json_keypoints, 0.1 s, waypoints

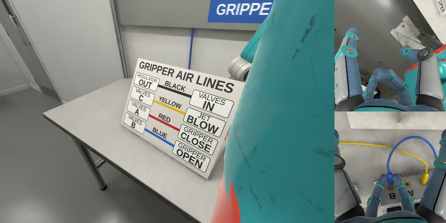R 180 -586 56, 13 -7 -99, 65 -74 14, 95, tips 0 -95 109, 95 0 109, 0 13 124, -17 0 127. L 415 47 604, 0 0 -100, 0 -100 0, 50, tips 0 32 123, 73 0 123, 0 -32 123, 17 0 79. Base. Head -57 35. Camera 123 -74 412, 44 -69 -58, -84 -54 0
{"right": {"points": [165.1, -577.4, 174.9, 142.9, -543.6, 48.2, 217.9, -629.0, 64.3], "thumb": [0.0, -94.7, 108.7], "index": [95.0, 0.0, 109.1], "middle": [0.0, 13.5, 123.7], "ring": [-16.7, 0.0, 127.5]}, "left": {"points": [415.2, 46.9, 724.1, 414.8, 12.0, 604.1, 415.0, 81.8, 604.1], "thumb": [0.0, 31.6, 123.1], "index": [72.8, 0.0, 123.1], "middle": [0.0, -31.6, 123.3], "ring": [17.1, 0.0, 79.4]}, "base": [0.0, 0.0, 0.000], "head": [-0.999, 0.618]}

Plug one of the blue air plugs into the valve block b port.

{"right": {"points": [165.2, -579.0, 172.2, 144.3, -547.4, 45.5, 216.4, -630.1, 61.5], "thumb": [0.0, -95.5, 108.1], "index": [95.0, 0.0, 109.7], "middle": [0.0, 10.2, 122.4], "ring": [-10.2, 0.0, 125.2]}, "left": {"points": [415.1, 46.8, 724.1, 415.1, 11.8, 604.1, 415.1, 81.9, 604.1], "thumb": [0.0, 31.8, 123.0], "middle": [0.0, -31.3, 123.3], "ring": [17.0, 0.0, 79.4]}, "base": [0.6, 0.0, 0.000], "head": [-0.991, 0.618]}
